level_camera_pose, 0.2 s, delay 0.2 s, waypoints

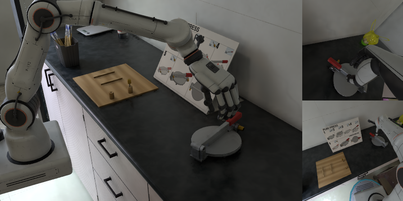R 189 673 1111, 3 100 2, 81 -1 -58, 38, tips 21 37 176, 30 97 178, 5 97 178, -18 97 172, -39 100 155. Base. Camera 798, -3 49 87, 100 6 0
R547668528503600502581499442038t500500500i500500500m500500500r500500500l500500500 B500500500

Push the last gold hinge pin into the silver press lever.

R544666530500600498584499447044t500497500i500502500m500502500r500503500l500502500
